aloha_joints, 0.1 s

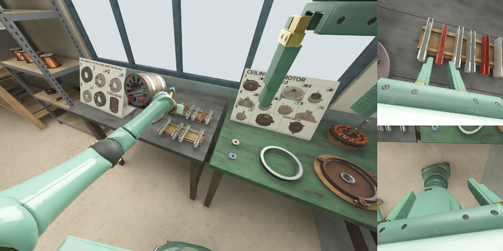R joints 137 35 -80 111 -97 135 -145, 324 -128 437, 0 0 -100, 0 -100 0, 110. L joints 60 14 -39 60 48 -67 31, 730 162 62, 65 -16 -74, -24 -97 0, 30. Torso joints 311. Base. Camera 157 13 530, 70 12 -70, 16 -99 0
[1.039, 0.242, -0.672, 1.054, 0.838, -1.177, 0.533, 0.28, 2.391, 0.608, -1.389, 1.929, -1.698, 2.358, -2.534, 1.00, 0.311, 0.000, 0.000, 0.000]

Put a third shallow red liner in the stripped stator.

[1.054, 0.213, -0.682, 0.964, 0.820, -1.106, 0.488, 0.28, 2.391, 0.608, -1.389, 1.929, -1.698, 2.358, -2.534, 1.00, 0.311, 0.000, 0.000, 0.000]
